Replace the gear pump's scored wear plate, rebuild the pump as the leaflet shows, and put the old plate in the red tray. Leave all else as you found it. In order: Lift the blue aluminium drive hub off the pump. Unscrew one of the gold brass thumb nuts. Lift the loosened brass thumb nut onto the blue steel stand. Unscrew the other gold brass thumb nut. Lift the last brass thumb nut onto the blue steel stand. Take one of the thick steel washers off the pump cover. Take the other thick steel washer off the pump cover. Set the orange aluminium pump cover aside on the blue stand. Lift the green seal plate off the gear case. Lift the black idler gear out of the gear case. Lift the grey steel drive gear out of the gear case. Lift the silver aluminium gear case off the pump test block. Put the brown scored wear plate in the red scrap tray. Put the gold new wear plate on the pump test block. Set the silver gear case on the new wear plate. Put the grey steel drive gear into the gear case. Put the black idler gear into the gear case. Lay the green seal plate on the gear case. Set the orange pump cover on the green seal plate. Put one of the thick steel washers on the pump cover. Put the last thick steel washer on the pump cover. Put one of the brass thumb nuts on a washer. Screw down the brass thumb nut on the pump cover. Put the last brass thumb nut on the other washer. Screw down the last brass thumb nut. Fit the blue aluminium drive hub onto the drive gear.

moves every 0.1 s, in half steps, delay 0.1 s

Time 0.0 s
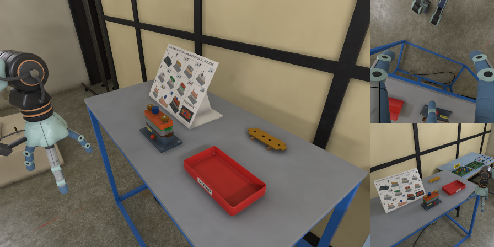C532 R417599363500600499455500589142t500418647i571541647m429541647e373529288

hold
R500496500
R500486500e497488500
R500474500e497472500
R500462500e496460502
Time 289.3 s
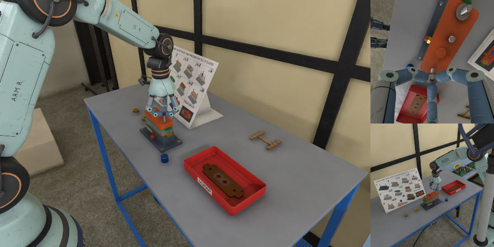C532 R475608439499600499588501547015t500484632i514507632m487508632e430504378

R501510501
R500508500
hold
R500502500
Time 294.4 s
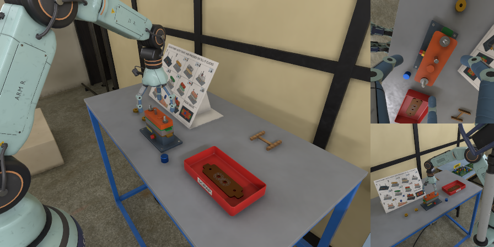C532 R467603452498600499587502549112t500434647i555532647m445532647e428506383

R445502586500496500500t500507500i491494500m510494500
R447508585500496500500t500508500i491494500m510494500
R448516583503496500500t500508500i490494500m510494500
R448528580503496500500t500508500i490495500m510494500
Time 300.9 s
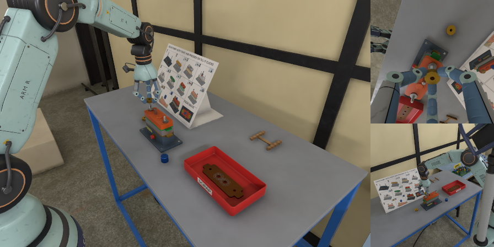C532 R459604463500600500583500556023t500481646i517509645m482510646e425509390

R500500500
hold
hold
R500504500
R500506500
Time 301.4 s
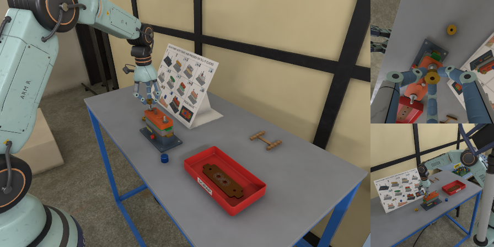C532 R459605463500600499583500556023t500481646i517509645m482510646e425509390

R500508500
R500506500501500499500
R500506500
R500504500
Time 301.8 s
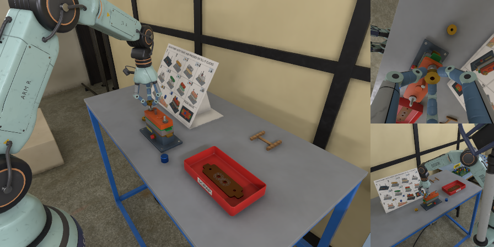C532 R459606463501600500583499556023t500481646i517509645m482510646e425509390

R500504500
hold
Ri490495495m513493493
hold
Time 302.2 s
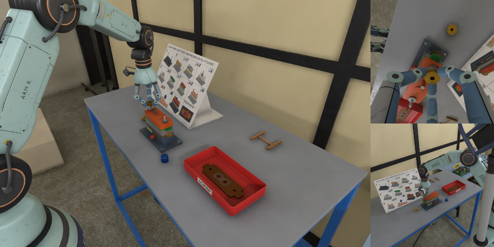C532 R459607463501600500583499556023t500481646i517509645m482510646e425509390

R500500500500492500500
R500502497500454500500
R500504497500414500500
R500506497500394500500
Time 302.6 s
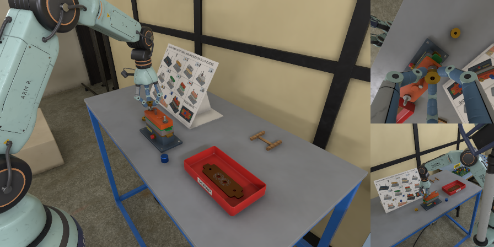C532 R459607463501600500560499580023t500481646i517509646m483511645e425509390

R501506499500390500500
R501504499500392500500
R501504499500392500500
R501504499500390500500
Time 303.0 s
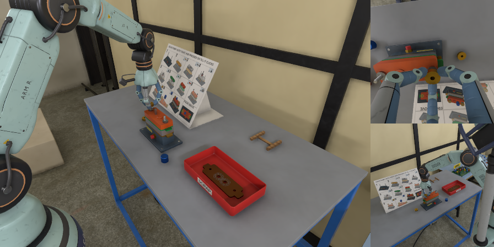C532 R459608463500600501483499599023t500481645i517509646m483511645e425509390

R501504499499392499500
R501504499499390499500
R501504499500390500500
R501504499500390500500
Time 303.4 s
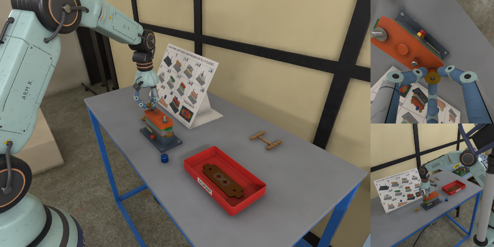C532 R459609463499600500416499555023t500482645i517510645m482511645e426510391

R503502500500392500500
R503500500500390500500
R503502500500398500500t500507497i493490496m516496493
R501500499501436499500i494487496m517501494
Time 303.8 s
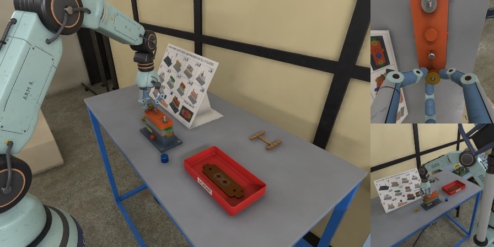C532 R460610463498600500402498479023t500482645i513516645m479503644e426511391

R500500497501476499500i496483495m518505494
Rt499507497i498481495m519508495
Rt499507497i498480495
R501500496500506500500
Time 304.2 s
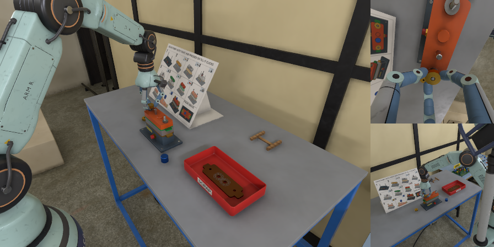C532 R460610463499600500405499470023t500482645i512516645m480502644e426511391

R501500496499548501500
R501500496499592501500
R501500496497612500500
R501502496497616500500
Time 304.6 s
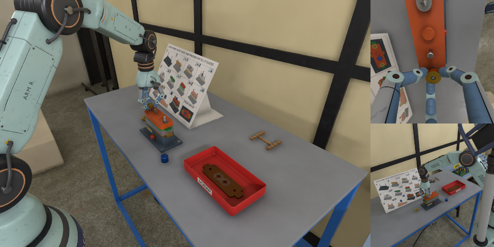C532 R460609463499600500403499524023t500482645i519510646m483509645e426511391

R500502494499618501500
R500502494500618500500t499507497i487490493m511497495
R500500497499620499500t499506497i487496494m510493495
R500500497499618501500t499506497i486500495m507488495
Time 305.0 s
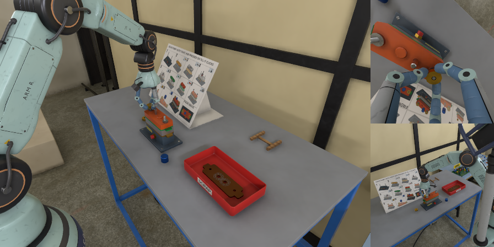C532 R460610463499600500457500590023t500483645i521501645m488517645e426510391

R501500499499616501500t499506497i485502495m506487495
R501500499499616501500i485503496m506486495
R503500500500618500500
R503500500500618500500i484503495m507487494
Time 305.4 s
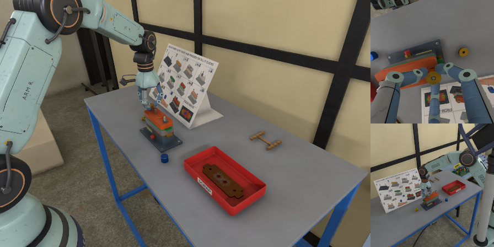C532 R459610463498600500531501595022t500482645i520504645m486514645e426510391

R504500498499618501500
R506500500499616501500i484503495m508487494
R506500497497616500500
R506500497497618500500i484504495
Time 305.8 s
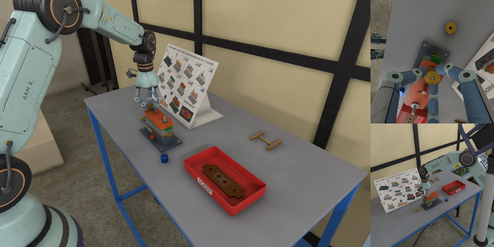C532 R459610463499600500596501527022t500481645i519504645m484511645e426511391

R506500497500618500500
R504500496500618500500i485505495m509489494
R503500494499618501500
R503502494497618500500
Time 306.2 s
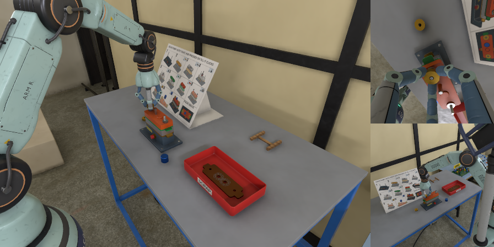C532 R459610463499600500588501452023t500480646i517507645m483510645e426510391

R503502494497616500500
R501500496497616500500
R501500496499618501500t500510496i489501496m511492494
R500502497500610500500t500507497i493499497m509494496
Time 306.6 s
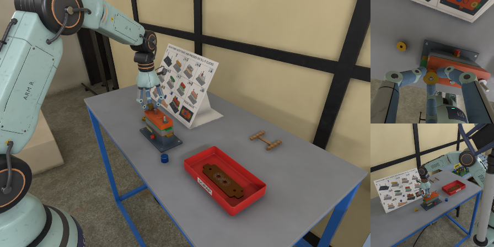C532 R460610463498600500509500400023t500480646i515509645m480509645e427511391

R500502497499568499500t500502499i498499499m504498499
Rt500498500i502500500m500501500
Rt500497500i503501500m498501500
Rt500496500i504503500m497502500
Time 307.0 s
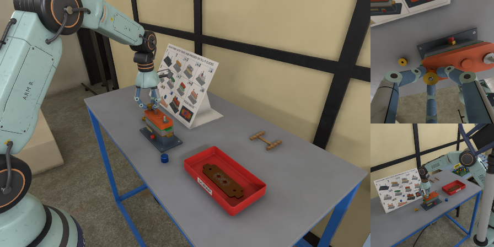C532 R460610463499600500479499402027t500478646i516509645m479510646e426511391

Ri503502500
Ri503502500
Rt500498500i504502501m500501500
Ri504502501m500502500
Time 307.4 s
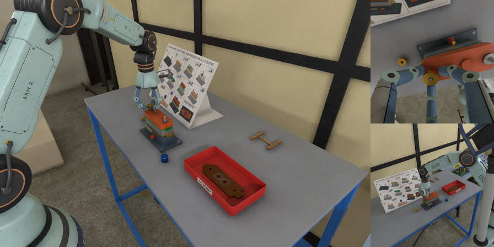C532 R460610463499600500479499402033t500475646i520511645m477511646e426511391

Rt500498501m499502501
Ri502501501
hold
Ri501501501
Rt500499500i502502501m499501500
hold
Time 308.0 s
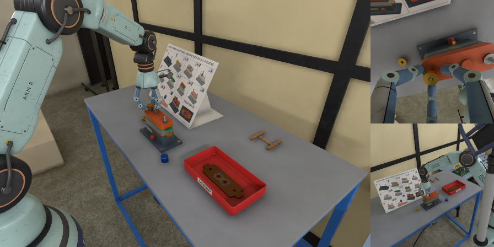C532 R460610463499600500479499402038t500472647i524513647m476513647e426511391

Ri502502500m499501500
Rt500499500i502502500
hold
Rm500501500
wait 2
R499496499501452501500
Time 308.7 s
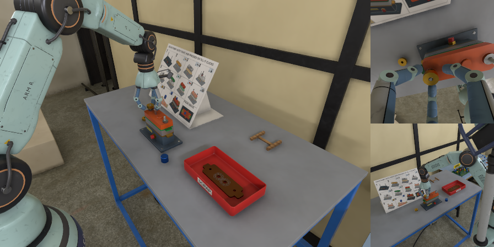C532 R460610463499600500479499402042t500471647i526515647m475515647e426511391

R499494499501402501500
R500494500501382499500i499500500
R501494501501380499500i499499500
R500496500501380499500
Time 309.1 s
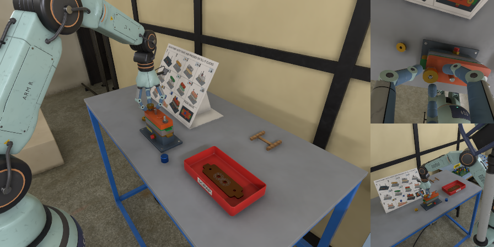C532 R460609463499600500547500411042t500471647i526515647m475515647e426510391

R500498500501380499500
R500500500500380500500
R500500500500382500500
R500500500501380501500
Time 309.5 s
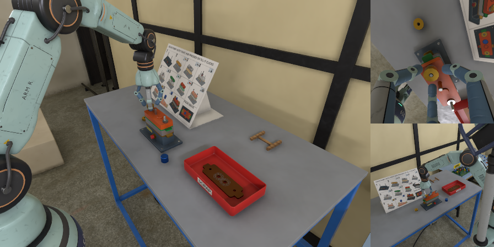C532 R460609463499600500598501481042t500471647i525515647m475515647e426510391

R500500500503380500500
R503502500501380499500
R501500499501380499500
R500500500500380500500
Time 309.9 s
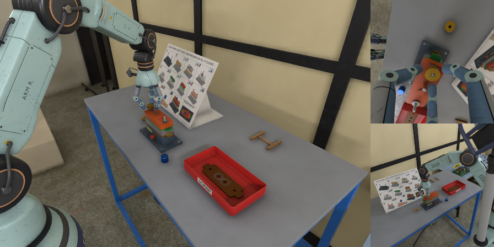C532 R460609462499600500576501565041t500471647i525515647m475515647e426510391

R500498500500380500500
R500500500501380499500
R500500500501380499500
R500500500500380500500
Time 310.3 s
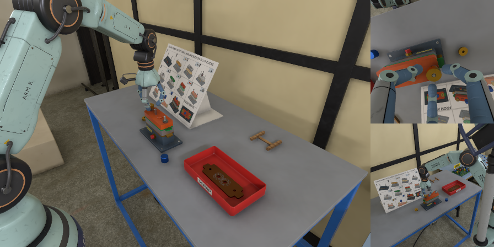C532 R460608462499600500497500600041t500471647i525515647m475515647e426510391

R499498501500380500500
R500498500501382499500
R500500500501380499500
R500500500501380499500
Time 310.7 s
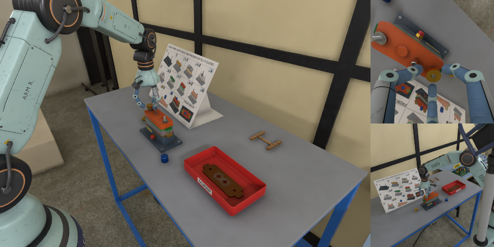C532 R460608462499600500420499560041t500471647i525515647m475515647e426510391

R500500500500380500500
R500500500500382500500
R500504500501380499500
R500504500503380500500
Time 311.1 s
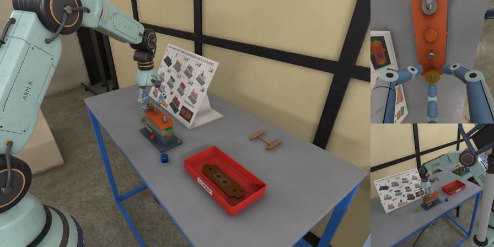C532 R460608463499600499401499486041t500471647i525515647m475515647e426510391

R500504500501388499500t500506500i495497500m505497500
R500504500500430500500t500512500i489494500m510494500
R500502500500474500500t500513500i489494500m510494500
Rt500502499i497498499m503498499
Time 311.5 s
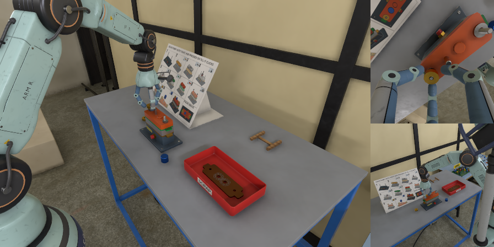C532 R460609463499600500437499422032t500477647i521512647m479512647e426510391

Rt500503497i496497496m507495495
Rt500508495i492495494m513492492
Rt500508496m512493494
Rt500509496i492496496m513492494
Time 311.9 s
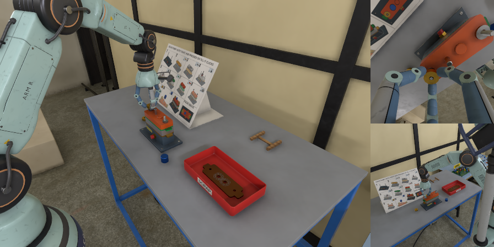C532 R460609463499600500438499421024t500479646i515509645m481512646e426510391

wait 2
R501498499500550500500
R501498499500600500500
R501498499499620501500
R503498500499622501500
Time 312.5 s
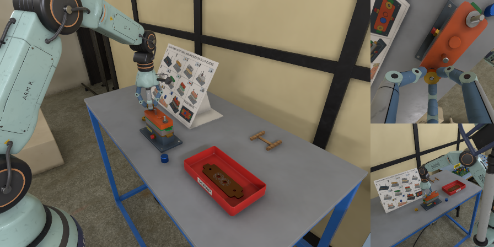C532 R459609463499600500410499457024t500480646i515509645m481512646e426510391

R503500500499622501500
R503498500497620500500t500507497i491496496m511489494
R503498500497622500500
R503500500500622500500
